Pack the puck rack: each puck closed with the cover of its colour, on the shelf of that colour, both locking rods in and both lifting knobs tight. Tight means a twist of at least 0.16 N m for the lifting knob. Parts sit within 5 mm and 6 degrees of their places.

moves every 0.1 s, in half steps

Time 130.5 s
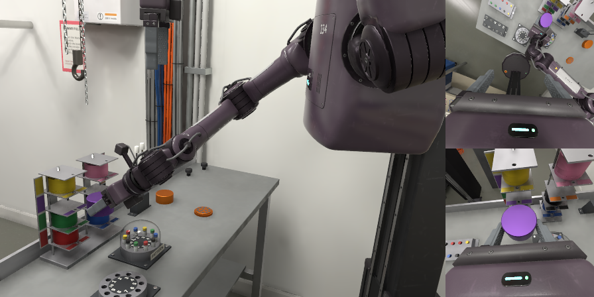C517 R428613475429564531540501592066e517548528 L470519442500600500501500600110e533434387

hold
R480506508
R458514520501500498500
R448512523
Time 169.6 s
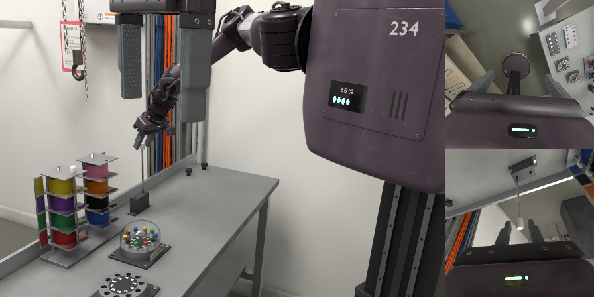C517 R435600569459585533438500422037e515498508 L487519340500600500440500580110e571433333

R503498499
hold
hold
hold
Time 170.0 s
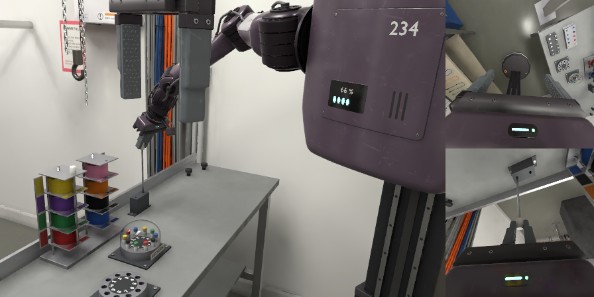C517 R435600569459585533438500422016e515498508 L487519340500600500440500580110e571434333

hold
hold
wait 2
R504466499
R504432499
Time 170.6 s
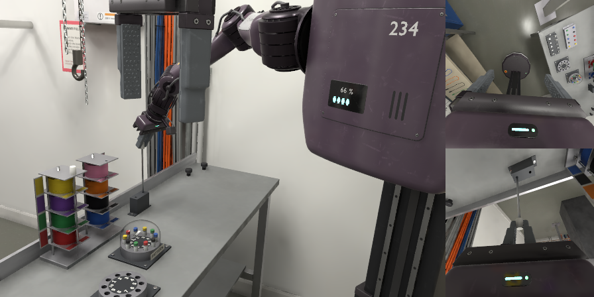C517 R435599569459585533438500422015e516496508 L487519340500600500440500580110e571434333

R504408499
R504398495
R497396482
R492402466
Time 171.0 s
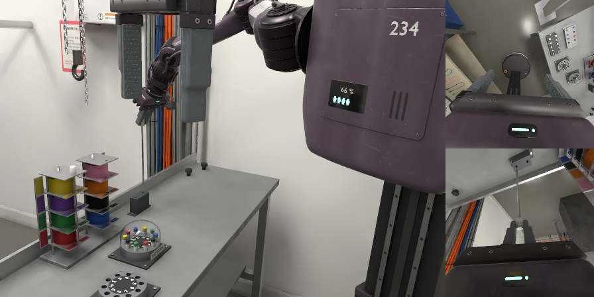C517 R435576567459585533438501422015e523486507 L487519340500600500440500580110e571433333

R486414447
R480424432
R478428425
R481428424
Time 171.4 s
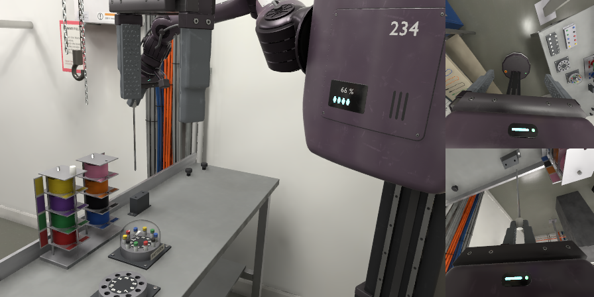C517 R431559554459585534438501422015e528477505 L487519340501600500440500580110e570434334

R481428424
R480428426
R480430426
R479432424
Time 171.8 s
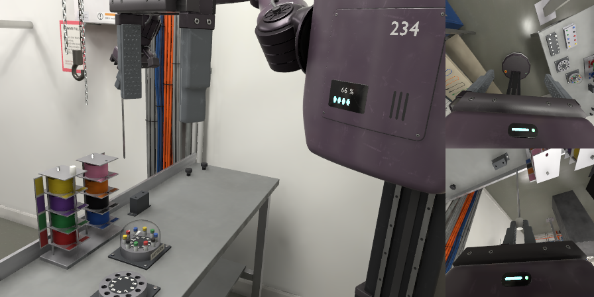C517 R426543537459585534438501422015e528472503 L487519340500600500440500580110e571434334

R478438419e477476486
R477448417
R480476426
R486504441
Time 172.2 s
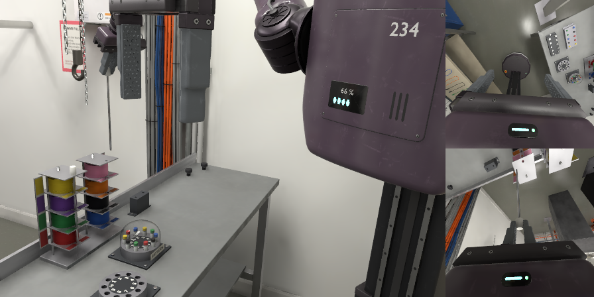C517 R421533520459585534438501422015e523468501 L487519340500600500440500580110e571434334

R494510468
R501502492499500502500
hold
hold
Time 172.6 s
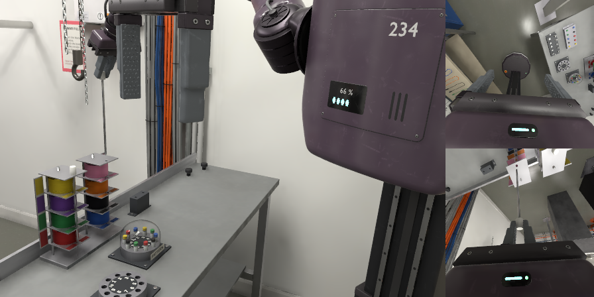C517 R419535516458585533438500422015e522469501 L486519340501600500440500580110e571434334

hold
hold
hold
R503498499
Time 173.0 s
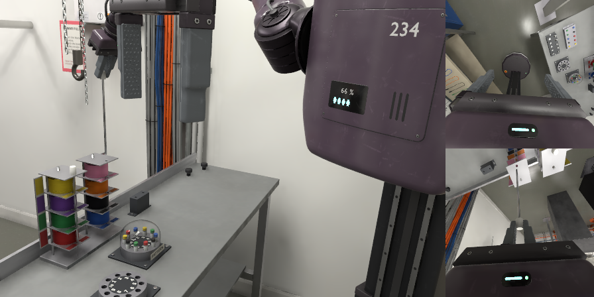C517 R419534516458585533438500422015e522469501 L487519340500600500440500580110e571434334

hold
hold
hold
hold
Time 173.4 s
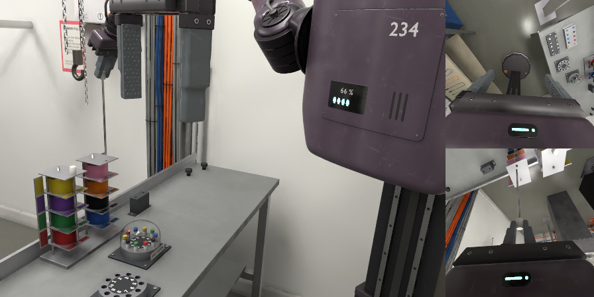C517 R419534516458585533438500422015e522469501 L487519340500600500440500580110e571434334

hold
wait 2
R508510494
R511520491
R508522494
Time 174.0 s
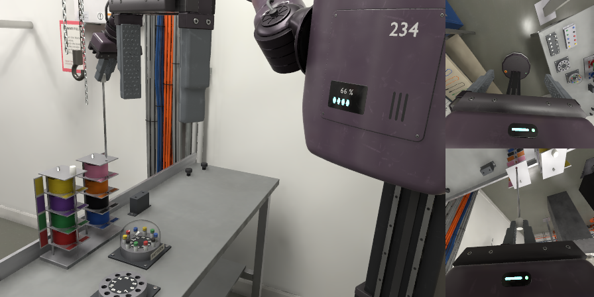C517 R420537515458585533438500422015e522469501 L487519340500600500440500580110e571434334

R506520500
R504510499
hold
hold
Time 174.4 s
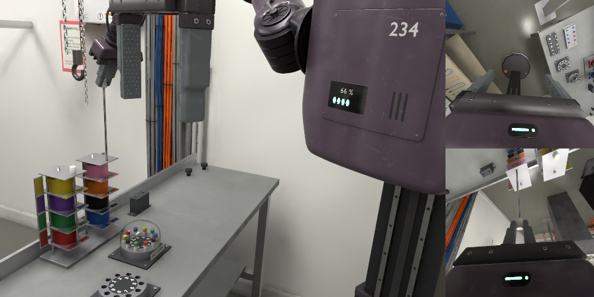C517 R420540515458585533438500422015e522470502 L487519340500600500440500580110e571434334

hold
R505522497
R508546496501500503500
R508560496
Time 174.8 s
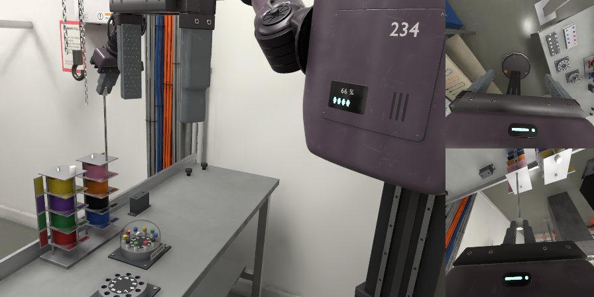C517 R421547514457584534438500422015e522471502 L487519340500600500440500580110e571434334

R505564497
R504568499
R504570499
R504570499
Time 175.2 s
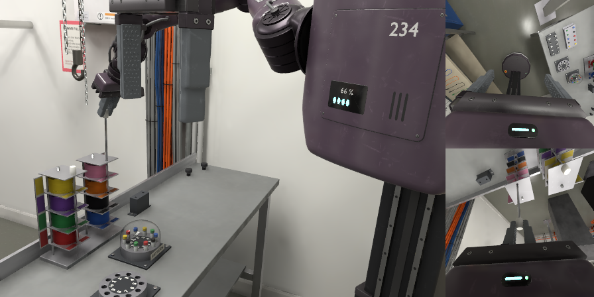C517 R421563514457584534438500422015e520475503 L487519340500600500440500580110e571434334

R504570499
R504568499
R504568499
R504570499
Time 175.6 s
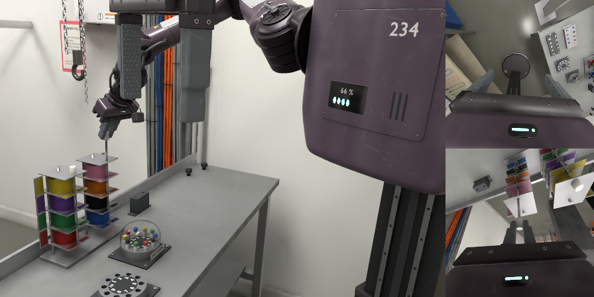C517 R421579514457584534438500422015e514479504 L487519340500600500440500580110e571434334

R505568497
R505556497
R504542499
R504530499
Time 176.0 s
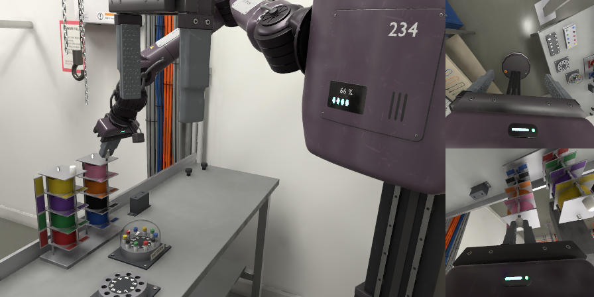C517 R421591514457584534438500422015e508483503 L487519340500600500440500580110e571434334

R505522497
R504510499
hold
R504504499
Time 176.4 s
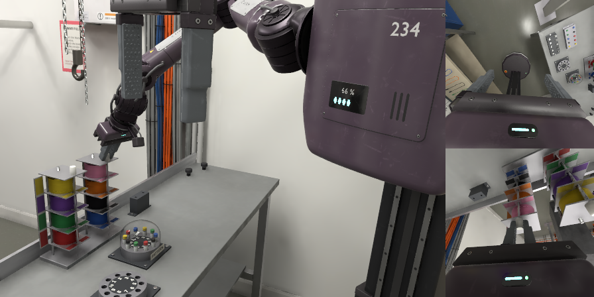C517 R421593514457584534438500422015e507484503 L487519340500600500440500580110e571434334

hold
R504504499501500498520
hold
hold
hold
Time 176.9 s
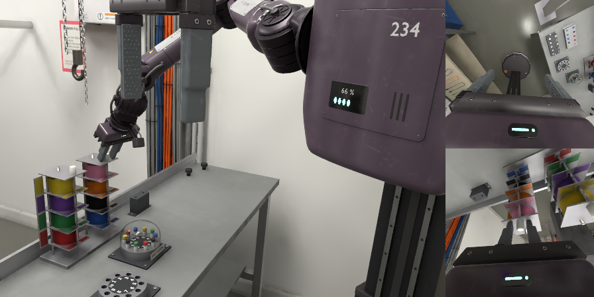C517 R421593514458584535438501422028e507484503 L487519340500600500440500580110e571434334

hold
hold
hold
hold
hold
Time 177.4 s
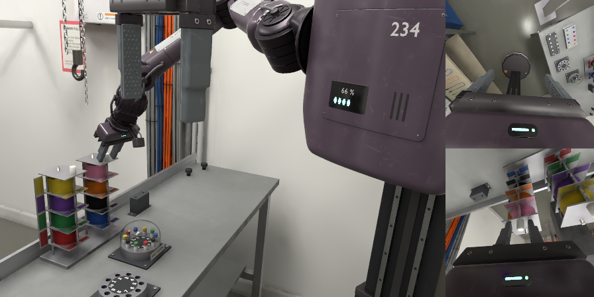C517 R421593514458584534438500422034e507484503 L487519340500600500440500580110e571434334

R509476490
R518450485
R521428486
R524418485
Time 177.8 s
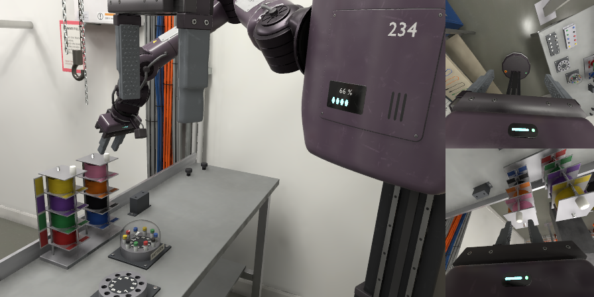C517 R423587512458584534438501422035e512480504 L486519340501600500440500580110e571434334

R518426489
R508442496
R500468500
R499490502
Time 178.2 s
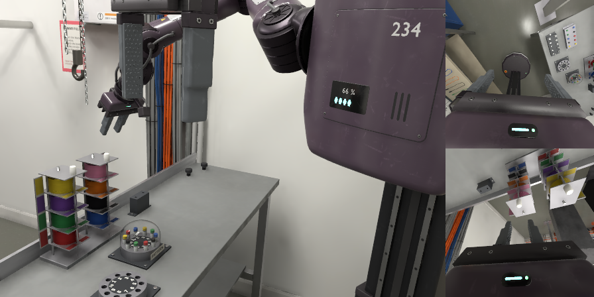C517 R426572511457584534438500422035e518476504 L487519340500600500440500580110e571434334

hold
hold
hold
B497498500
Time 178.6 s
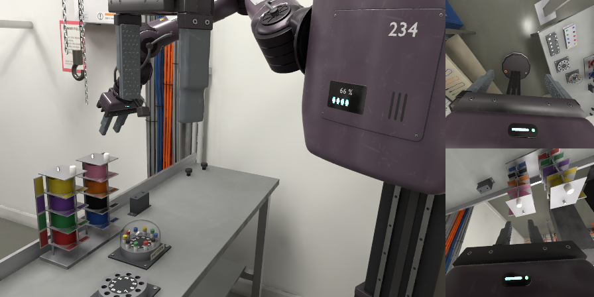C517 R425572511458584534438501422035e518476504 L486519340501600500440500580110e571434334

B492493501
B486488502
B480484503
B474480503
